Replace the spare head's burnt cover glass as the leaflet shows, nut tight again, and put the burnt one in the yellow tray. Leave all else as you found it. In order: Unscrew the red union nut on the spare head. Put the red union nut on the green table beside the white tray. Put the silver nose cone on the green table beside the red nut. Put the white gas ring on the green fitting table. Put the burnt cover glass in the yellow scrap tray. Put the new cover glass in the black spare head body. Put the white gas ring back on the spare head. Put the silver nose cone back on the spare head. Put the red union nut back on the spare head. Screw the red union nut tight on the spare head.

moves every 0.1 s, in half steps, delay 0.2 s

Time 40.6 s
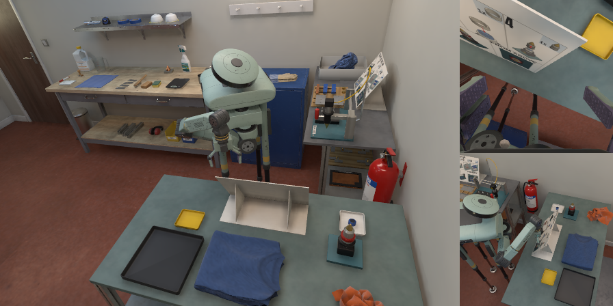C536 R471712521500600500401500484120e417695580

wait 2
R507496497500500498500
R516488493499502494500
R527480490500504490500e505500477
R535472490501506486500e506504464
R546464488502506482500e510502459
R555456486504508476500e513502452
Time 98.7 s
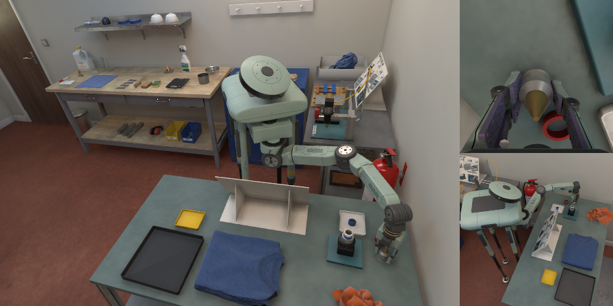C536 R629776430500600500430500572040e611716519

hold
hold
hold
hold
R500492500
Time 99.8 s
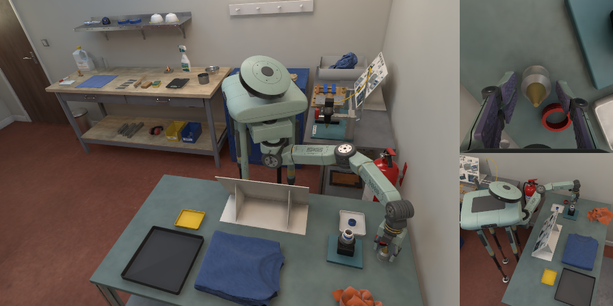C536 R629770430500600500430500572055e610713519

R471428508
R452428513
R439432516500500500505
R428442520
R419454520
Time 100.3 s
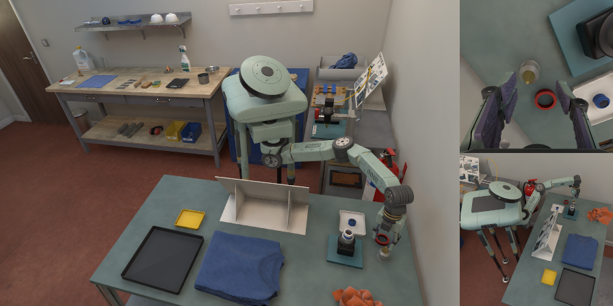C536 R623752432500600499431500572055e608704521

R413470519
R407486519e500484518
R419498520
R436504518
R461504509
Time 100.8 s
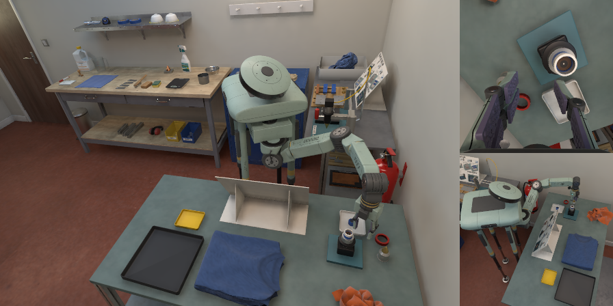C536 R602741437500600499431501572050e607695527

R483504504
R496502501500500500500
R500500500
hold
R500506500
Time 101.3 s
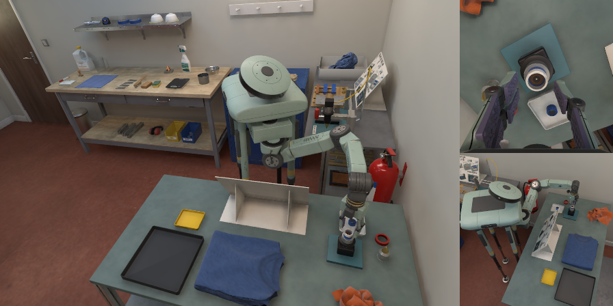C536 R593742440500600499430501572050e607694528

R500518500
R500524500
R500522500502500500500
R498514500
R499508498
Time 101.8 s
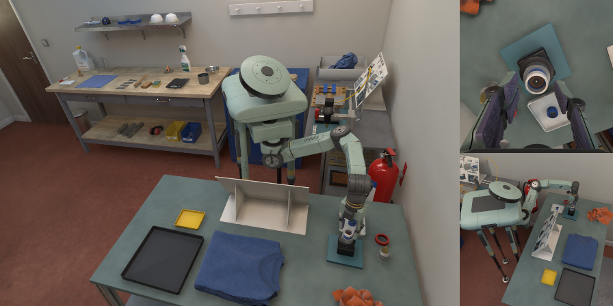C536 R593745440500600499431501572050e607695529

hold
R500500500
R500498500500500500469
hold
R500500500
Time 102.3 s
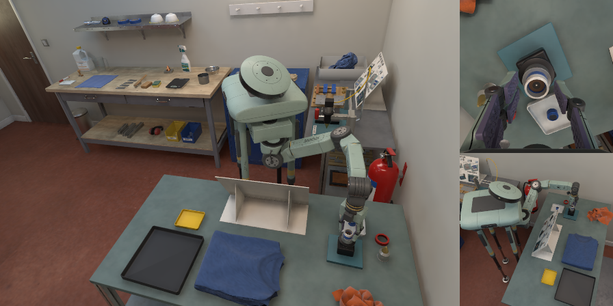C536 R593747439500600500431500572050e608696528

hold
hold
hold
hold
hold
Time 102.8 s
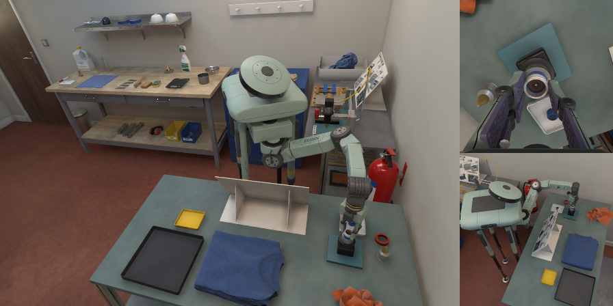C536 R593747439500600500431500572032e607696528

hold
hold
R500490500
R501480502
R516474512
R538478523
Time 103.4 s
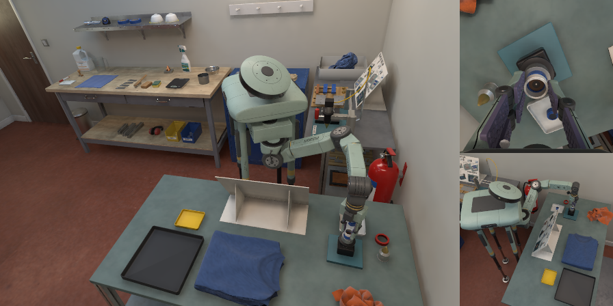C536 R593745439500600500431500572032e607696528

R563494537
R581512550
R586532555
R585546557
R582554554500500500500e526536557
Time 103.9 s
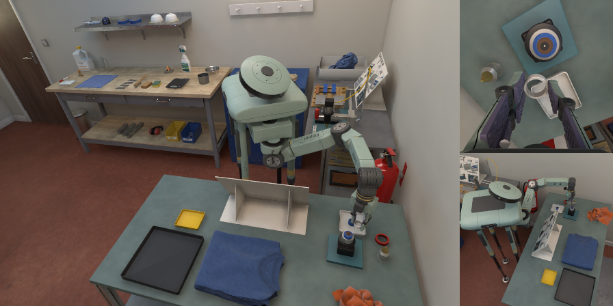C536 R607744448500600500431500572032e610695536

R580558552
R581560550
R583562550
R579562549500500500500
R575562548
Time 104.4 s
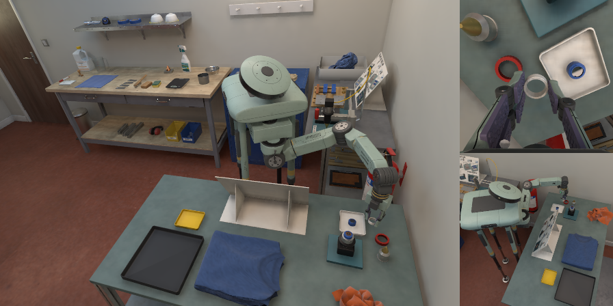C536 R628759462499600500431500572032e616704551

R550562532
R527562517
R507548504
R502530500
R500512500
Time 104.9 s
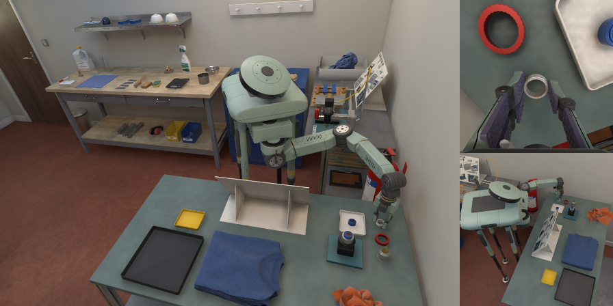C536 R642775471499600500431500572032e619713558

R500504500
hold
hold
R500500500
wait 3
R500500500500500500515
hold
hold
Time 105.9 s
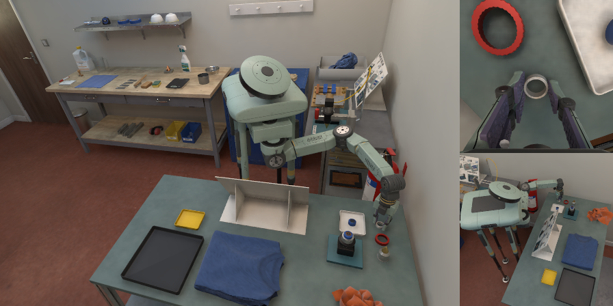C536 R642777471500600500431500572032e619714558

hold
hold
hold
R500498500
R502492500
R500478500
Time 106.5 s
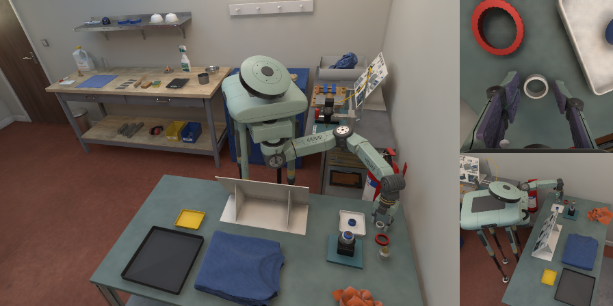C536 R642777471500600500431500572047e619714558

R491456496
R475440486500500500503
R452434470
R432436457
R424438449
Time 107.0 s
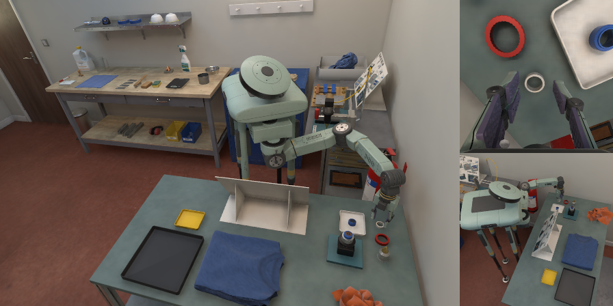C536 R639767469500600499431500572047e618710558

R422440449
R422440449
R419440450
R415444451
R411456450
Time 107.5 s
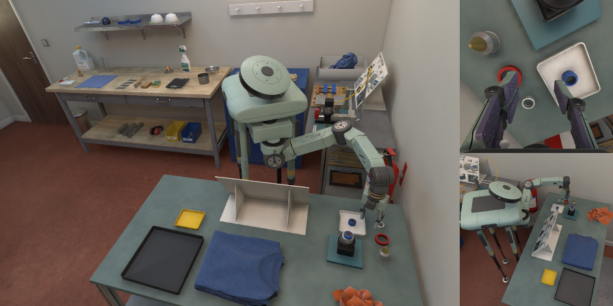C536 R619751456500600500431500572050e614700547

R411478448
R417494450
R434504458
R455506471e493506470
R479504485
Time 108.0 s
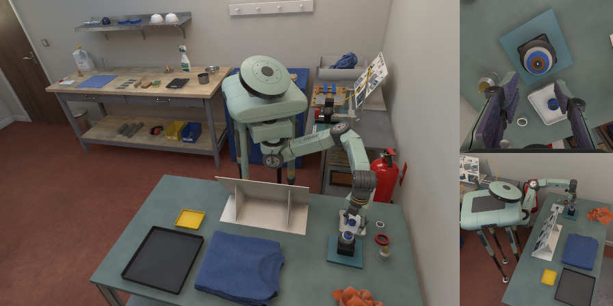C536 R596744443500600500431500572050e608694533

hold
hold
hold
hold
R500514498
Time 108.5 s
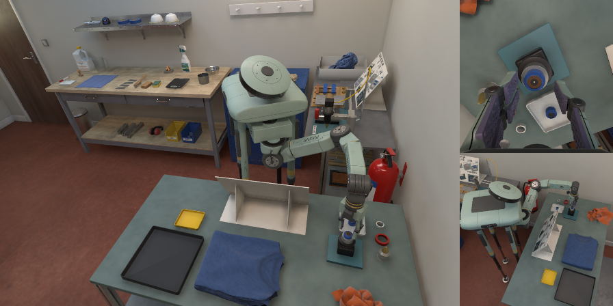C536 R592744440500600500431500572050e607695529

R503526497498500500500
R503528497
R502522499
R500512498
hold
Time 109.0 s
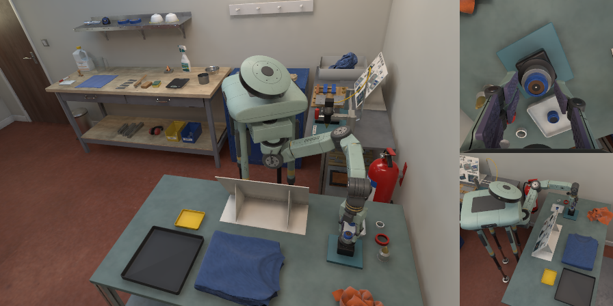C536 R593749439500600499431501572050e608696529

hold
R500500500500500500469
hold
hold
hold
hold
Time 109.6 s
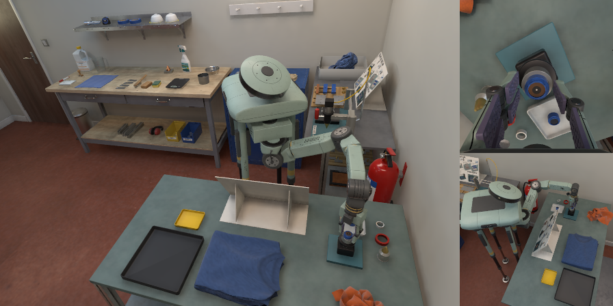C536 R593750439500600499431501572045e608697529

hold
hold
hold
hold
hold
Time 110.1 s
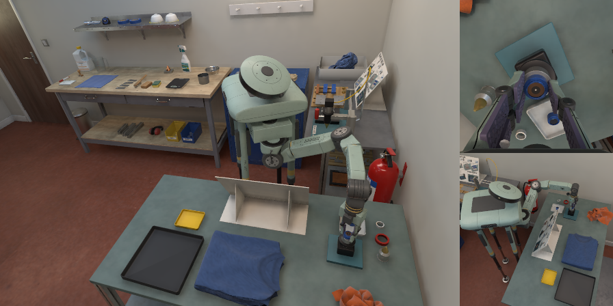C536 R592750439500600499431500572032e608697529

R502486499
R502472499
R502458499
R500450502
R501436506
R500430510
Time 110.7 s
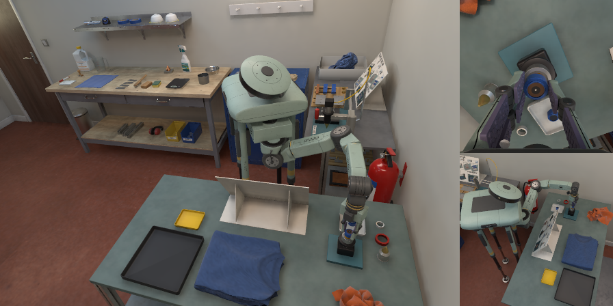C536 R593745439500600499431501572032e607695529

R502438509e493490496
R501456506e502510490
R501480504502500500500e504514491
R500494502
hold
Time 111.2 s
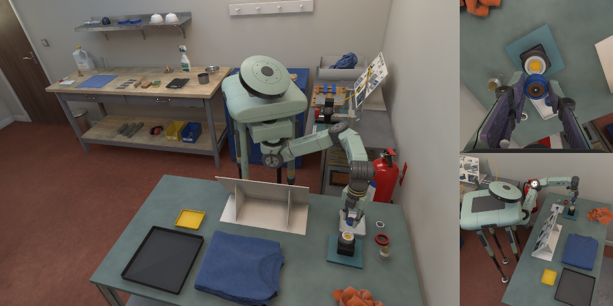C536 R593730441500600499431501572032e605691529

hold
hold
B499498498
B496494495
B493489492
B490485488
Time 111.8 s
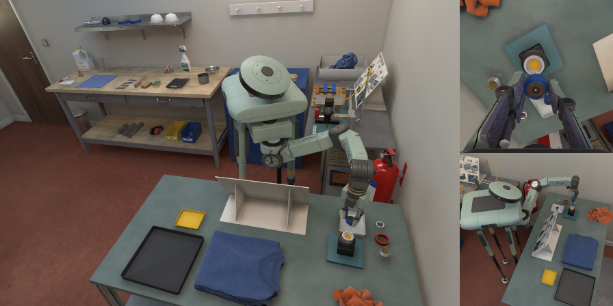C536 R592729441499600499431500572032e605692528

B488481485
B485477482
B483473479
B480469476
B479467474
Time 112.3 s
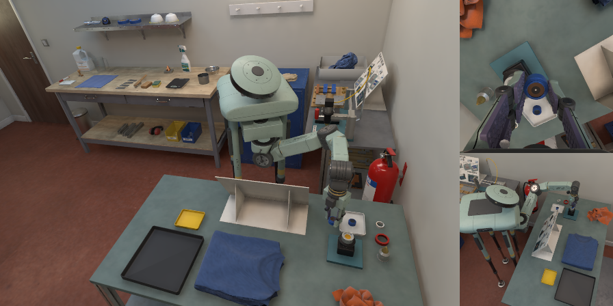C536 R573729443499600499435500576032e592692529

B477464472
B475461469
B473459467
B472458466
B471457466
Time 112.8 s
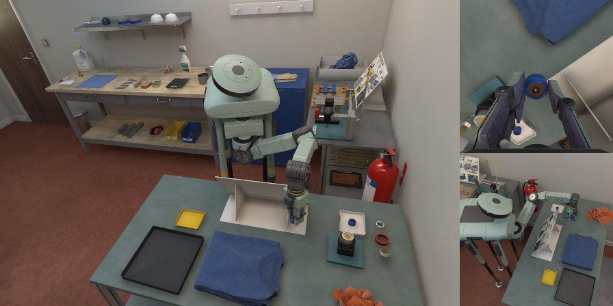C536 R535729448499600499443500582032e564692531

B471456466
B471456465
B470455464
B471456464
B472457466
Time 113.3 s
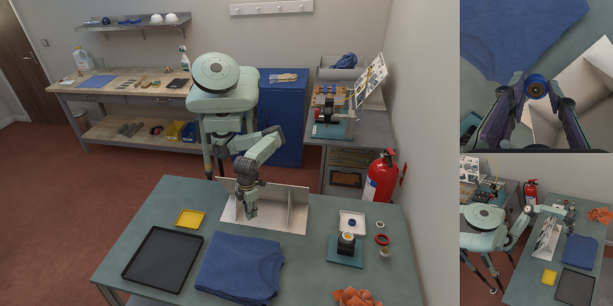C536 R489729460499600500454500589032e529692539

B473459467
B474460468
B475462470
B477464472
B479468475
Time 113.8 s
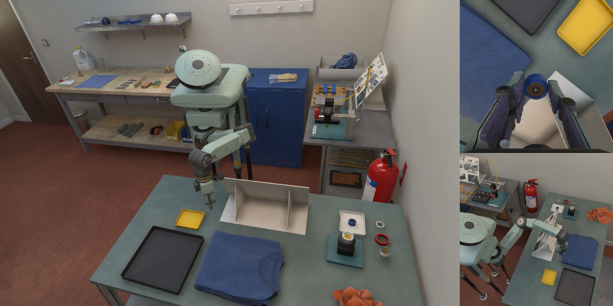C536 R447729477500600499465500594032e496692550

B481471477
B484475480
B487479483
B489482486
B491486489
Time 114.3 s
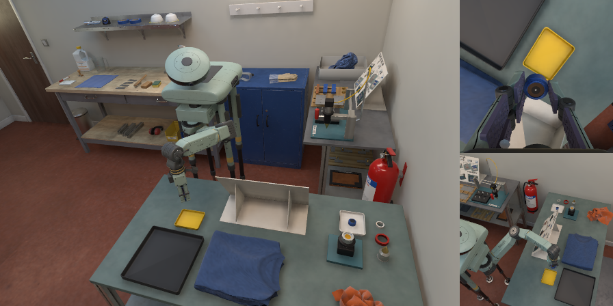C536 R419729492500600499473500596032e473692561

B494491493
hold
hold
hold
hold
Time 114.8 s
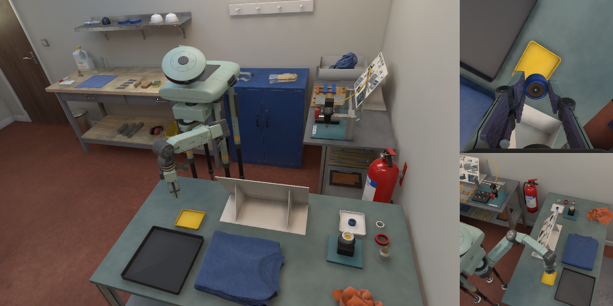C536 R410729497500600499476500597032e464692566

hold
R506528501
R512558503
R517586506
R519596507500498500500
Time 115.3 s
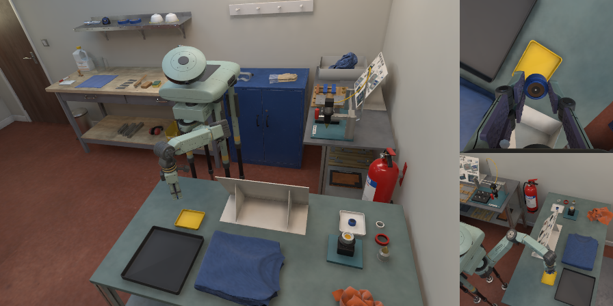C536 R411733497500600500476500597032e465693566

R519606507
R518600504500498500500
R515582506
R509558506
R505532503
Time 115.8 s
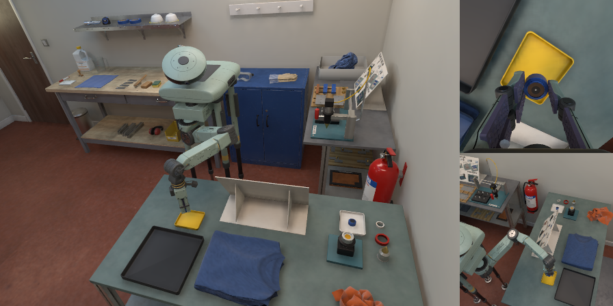C536 R416758498500600500474500597032e473703567

R501512502
hold
hold
hold
hold
R500498498
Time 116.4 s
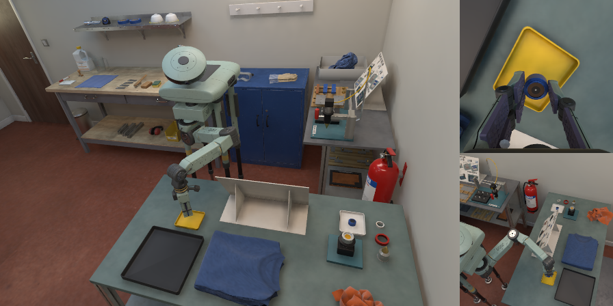C536 R417764499500600500474500597032e476706568

hold
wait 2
R502520499
R503540497500498500500e504526493
R502548499
R502542500
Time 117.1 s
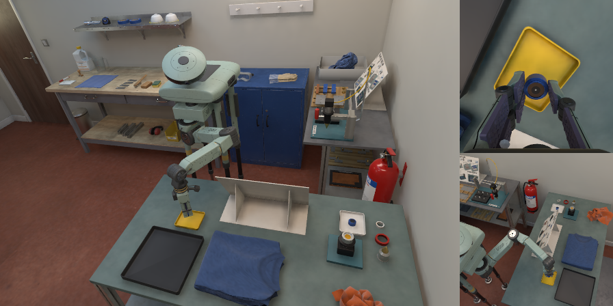C536 R417765499500600500474500597032e476707568

R502528500
R500520500
hold
hold
hold
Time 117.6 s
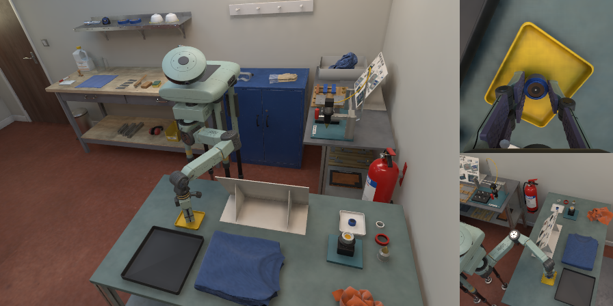C536 R417775498500600500473500596032e477712567

R500500500500500500515
hold
hold
hold
hold
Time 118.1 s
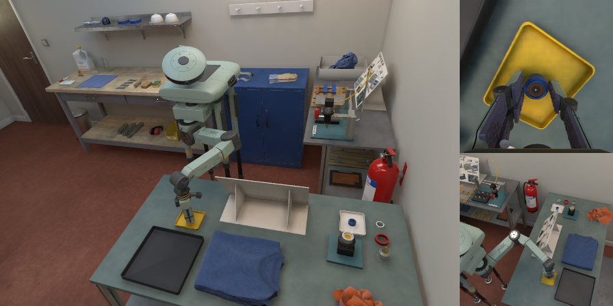C536 R417775498500600500473500596039e477712567

hold
R500494500
R500484498
R500466498
R500448500
R500428500500500500503
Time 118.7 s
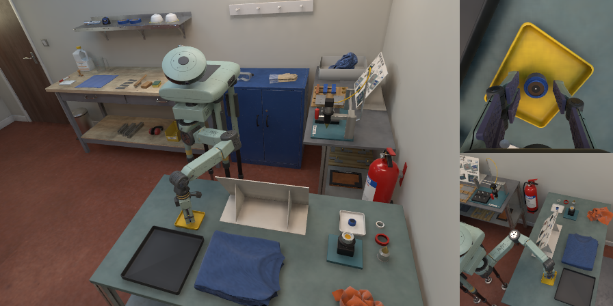C536 R417774498500600500473500596047e477712567

R502412500
R502400500
R501400502
R501402502
R500406500
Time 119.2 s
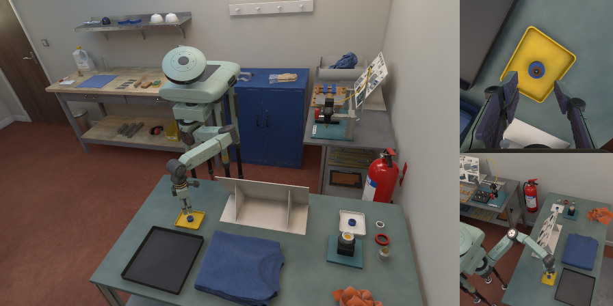C536 R417754498500600499473500596050e474702569

R498414500
R498434500e481478495
R498458500
hold
hold
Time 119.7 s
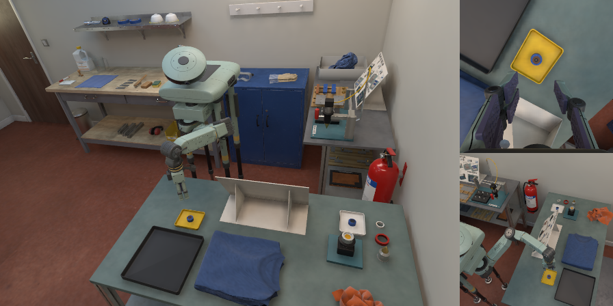C536 R417731499500600499473500596050e469692570

R500502500
R500500500
B501501501
B503504503
B505509507
B508514511
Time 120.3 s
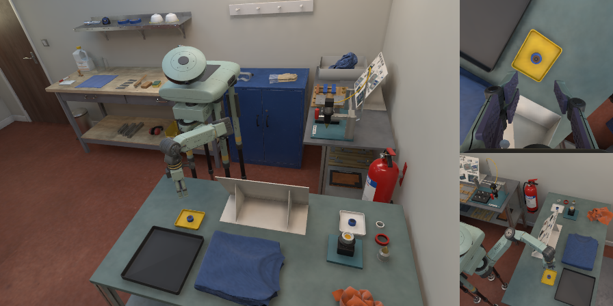C536 R417729499500600500473500596050e469692569

B511518514
B514522517
B516526521
B518530524
B519534526
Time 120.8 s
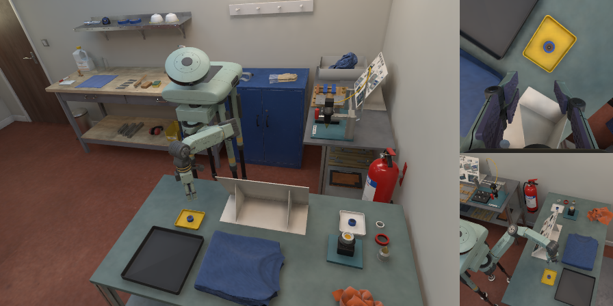C536 R430729491500600500469500595050e479692564

B521537529
B523540531
B525542533
B526544534
B526545535
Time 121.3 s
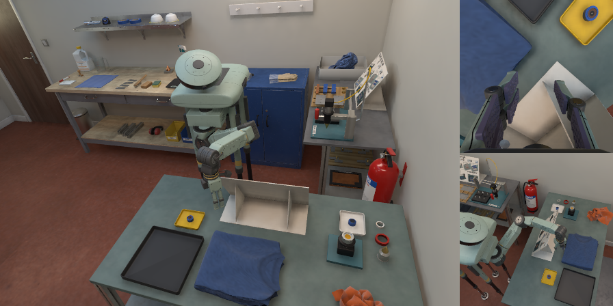C536 R463729476500600500460500592050e503692553

B526545536
B527546536
B527546536
B527546536
B525544535
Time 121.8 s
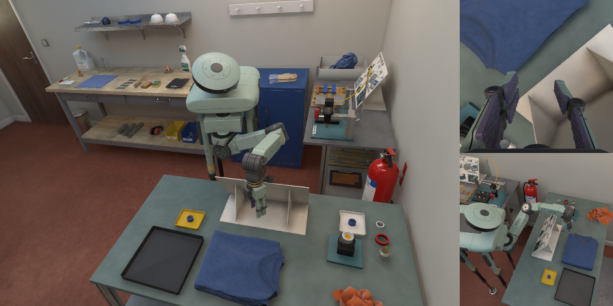C536 R507729460500600500449500586050e537692542

B525543534
B524541532
B523539530
B521536528
B519533526
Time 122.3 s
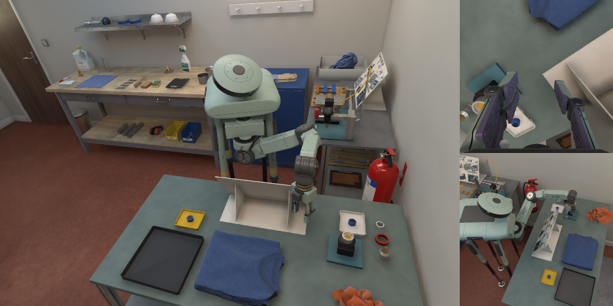C536 R552729451500600500438500579050e571692536

B517529524
B515525520
B513521517
B510517513
B508512510
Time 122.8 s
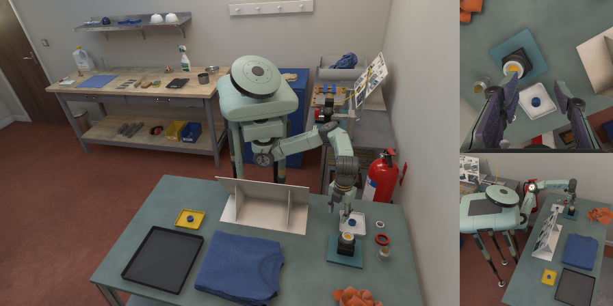C536 R585729448500600500431500573050e597692534

B505508506
hold
hold
hold
R508524518
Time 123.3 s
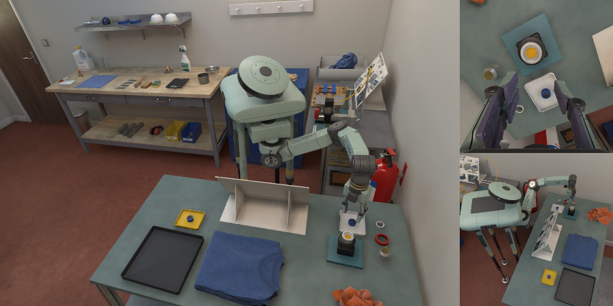C536 R596729447500600500429500570050e605692534

R520550538
R530572554
R535580562
R536584566
R539586569
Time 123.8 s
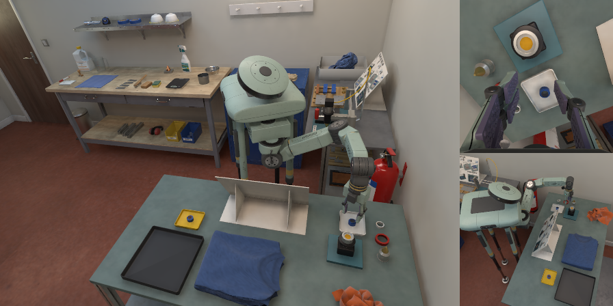C536 R599738454500600499429500570050e609695542

R538584566
R536584564
R529570550e512542552
R522554536
R510528519
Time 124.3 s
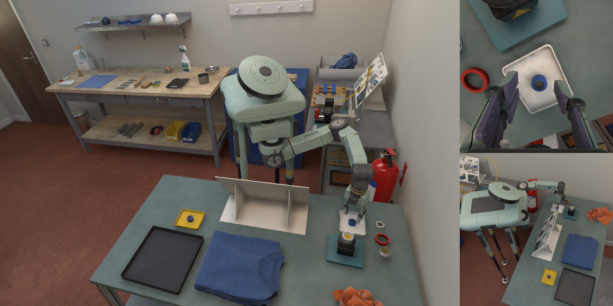C536 R609760471500600499429501570050e615706561

R504510507
hold
hold
R500516500
R500532500
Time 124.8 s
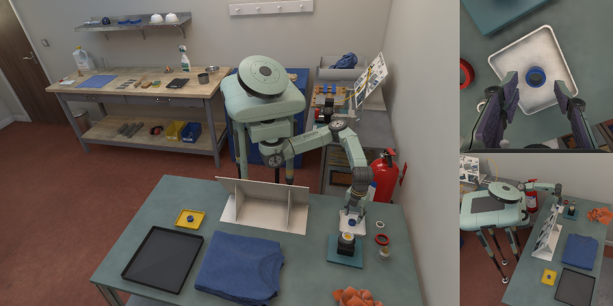C536 R612767476500600499429500570050e616711566

R500540500
R500532500
R501518502
hold
R500500500
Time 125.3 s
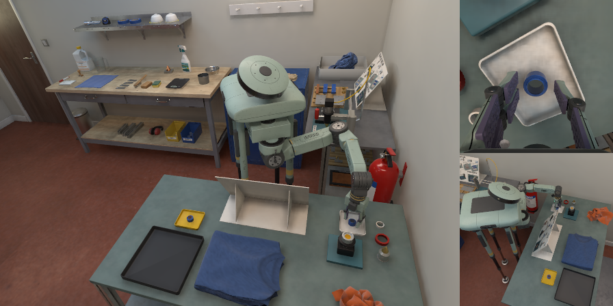C536 R612775476500600500429500571050e617713566

R500500500500502500469
hold
R500500500500500500500
hold
hold
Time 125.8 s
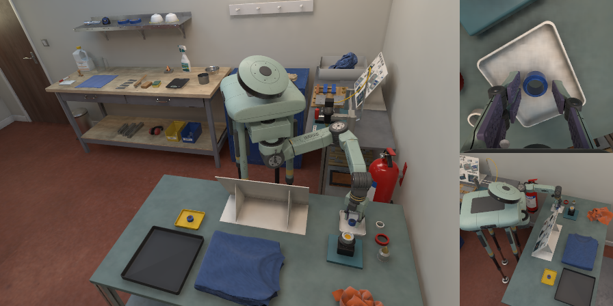C536 R612775476500600500430500571041e617714567

hold
hold
hold
hold
hold
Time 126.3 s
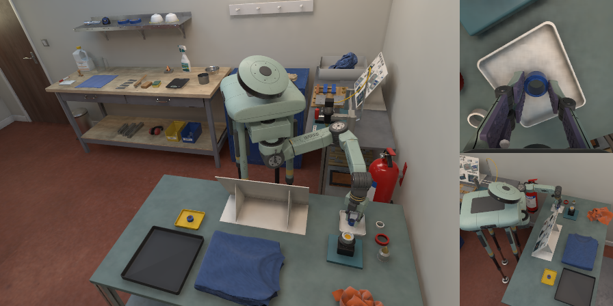C536 R612775476500600500429500571032e617714567

R500492500
R500482500
R499464496
R495446488
R483432467500500502500
R470430446497500505500
